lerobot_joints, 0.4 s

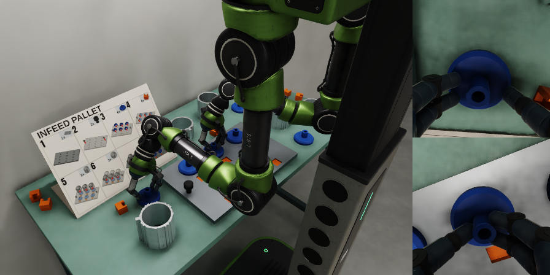R joints -31 -8 115 25 -78 140, 376 7 58, -2 -3 -100, -30 -95 3, 13, tips 0 -15 144, 12 16 146, -12 15 145. L joints 4 -10 114 -40 -96 -104, 395 315 38, 0 0 -100, 4 100 0, 44, tips 0 31 145, 12 -30 146, -12 -30 146. Torso joints 674. Base. Camera -265 731 864, 53 -57 -62, -73 -68 0
{"right_j1.pos": -31.0, "right_j2.pos": -7.9, "right_j3.pos": 115.1, "right_j4.pos": 25.0, "right_j5.pos": -78.2, "right_j6.pos": 140.1, "right_grip.pos": 10, "right_thumb_x.pos": 0.0, "right_thumb_y.pos": -14.5, "right_thumb_z.pos": 144.4, "right_index_x.pos": 11.5, "right_index_y.pos": 16.3, "right_index_z.pos": 146.2, "right_middle_x.pos": -11.5, "right_middle_y.pos": 14.5, "right_middle_z.pos": 145.5, "left_j1.pos": 4.2, "left_j2.pos": -10.4, "left_j3.pos": 113.7, "left_j4.pos": -40.0, "left_j5.pos": -95.8, "left_j6.pos": -103.7, "left_grip.pos": 35, "left_thumb_x.pos": 0.0, "left_thumb_y.pos": 30.8, "left_thumb_z.pos": 145.3, "left_index_x.pos": 11.5, "left_index_y.pos": -29.8, "left_index_z.pos": 146.2, "left_middle_x.pos": -11.5, "left_middle_y.pos": -30.2, "left_middle_z.pos": 146.1, "t1.pos": 673.6, "forward.pos": 0.0, "left.pos": 0.0, "turn_left.pos": 0.0}

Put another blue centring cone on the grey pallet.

{"right_j1.pos": -31.0, "right_j2.pos": -7.8, "right_j3.pos": 115.8, "right_j4.pos": 25.0, "right_j5.pos": -79.0, "right_j6.pos": 140.5, "right_grip.pos": 17, "right_thumb_x.pos": 0.0, "right_thumb_y.pos": -19.3, "right_thumb_z.pos": 144.6, "right_index_x.pos": 11.5, "right_index_y.pos": 21.3, "right_index_z.pos": 146.5, "right_middle_x.pos": -11.5, "right_middle_y.pos": 19.2, "right_middle_z.pos": 145.6, "left_j1.pos": 4.2, "left_j2.pos": -10.4, "left_j3.pos": 113.7, "left_j4.pos": -39.9, "left_j5.pos": -95.8, "left_j6.pos": -103.7, "left_grip.pos": 8, "left_thumb_x.pos": 0.0, "left_thumb_y.pos": 15.3, "left_thumb_z.pos": 145.4, "left_index_x.pos": 11.5, "left_index_y.pos": -14.8, "left_index_z.pos": 146.3, "left_middle_x.pos": -11.5, "left_middle_y.pos": -15.1, "left_middle_z.pos": 146.2, "t1.pos": 673.5, "forward.pos": 0.0, "left.pos": 0.1, "turn_left.pos": 0.0}
